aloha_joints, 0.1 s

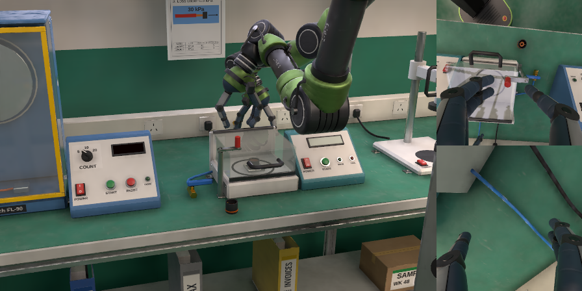R joints 18 37 40 -13 -116 -19, 569 -400 94, 0 0 -100, 100 0 0, 126, tips 0 -75 146, 12 74 147, -12 74 147. L joints -45 14 100 -42 -108 -106, 457 -55 229, 0 -1 -100, 71 71 0, 51, tips 0 35 145, 12 -33 147, -12 -33 147. Torso joints 813. Camera -149 1103 636, 47 -81 -34, -87 -50 0
[-0.786, 0.245, 1.742, -0.740, -1.877, -1.842, 0.40, 0.000, 0.035, 0.145, 0.012, -0.033, 0.147, -0.012, -0.033, 0.147, 0.308, 0.654, 0.700, -0.219, -2.019, -0.335, 1.00, 0.000, -0.075, 0.146, 0.012, 0.074, 0.147, -0.012, 0.074, 0.147, 0.813]

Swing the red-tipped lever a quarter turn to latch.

[-0.784, 0.142, 1.895, -0.752, -1.917, -1.883, 0.79, 0.000, 0.063, 0.145, 0.012, -0.062, 0.147, -0.012, -0.062, 0.147, 0.308, 0.653, 0.704, -0.219, -2.021, -0.335, 1.00, 0.000, -0.075, 0.146, 0.012, 0.074, 0.147, -0.012, 0.074, 0.147, 0.813]
